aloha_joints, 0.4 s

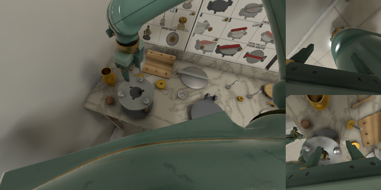R joints 116 18 -114 108 126 -80 61, 411 -47 991, 0 0 -100, 72 -70 0, 72. L joints -14 14 -27 63 15 -45 39, 118 235 468, 0 0 -100, 0 -100 0, 110. Torso joints 336. Base. Head -15 64. Camera 127 -16 1351, 42 -11 -90, -26 -97 0
[-0.242, 0.246, -0.475, 1.103, 0.268, -0.780, 0.681, 1.00, 2.025, 0.308, -1.995, 1.888, 2.192, -1.395, 1.063, 0.65, 0.336, 0.000, 0.000, 0.000, -0.261, 1.116]

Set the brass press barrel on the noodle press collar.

[-0.242, 0.246, -0.475, 1.103, 0.268, -0.780, 0.681, 1.00, 1.970, 0.141, -1.957, 1.613, 2.271, -1.455, 0.977, 0.65, 0.336, 0.000, 0.000, 0.000, -0.261, 1.114]
